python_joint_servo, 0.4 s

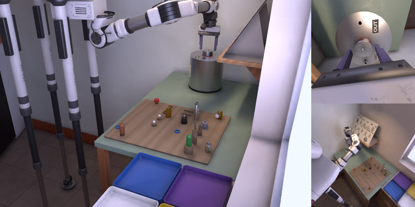R joints 17 112 -98 85 -67 85 165, 752 252 235, 0 0 -100, -99 16 0, 67. Torso joints 666. Base. Camera 736 -1438 741, -14 88 -46, 99 16 0
arm.servo_j([0.289, 1.959, -1.710, 1.476, -1.173, 1.476, 2.872])
arm.gripper.move(0.067)
torso.move(0.666)
base.move(0.000, 0.000, 0.000)

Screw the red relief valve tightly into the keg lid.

arm.servo_j([0.495, 1.943, -1.503, 1.696, -1.196, 1.591, 2.558])
arm.gripper.move(0.043)
